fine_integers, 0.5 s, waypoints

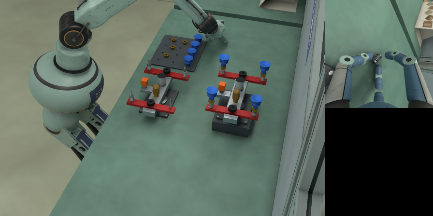R 506 437 22, 14 74 -66, 91 16 38, 33, tips 0 -25 146, 22 12 146, -21 12 147. Base. Camera 808 -1449 1230, -23 71 -66, 96 30 -1
50560,43713,2229,-14973,-21069,-10677,3326,0,-2453,14609,2155,1214,14642,-2144,1214,14652,0,0,0

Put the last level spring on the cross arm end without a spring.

50591,43743,1909,-14974,-21071,-10693,2040,0,-1586,14642,1532,897,14650,-1521,897,14660,2,-3,0
